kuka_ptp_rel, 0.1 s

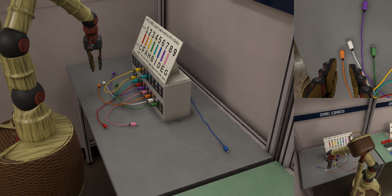R joints -43 -2 30 102 6 42 -32, 393 370 992, 5 15 -99, 94 -33 0, 24. Torso joints 169. Base. Camera 83 -1185 1737, 31 80 -52, 93 -38 -3

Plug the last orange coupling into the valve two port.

PTP_REL {A1 -0.08, A2 0.96, A3 1.14, A4 0.16, A5 0.38, A6 -2.27, A7 -0.41}
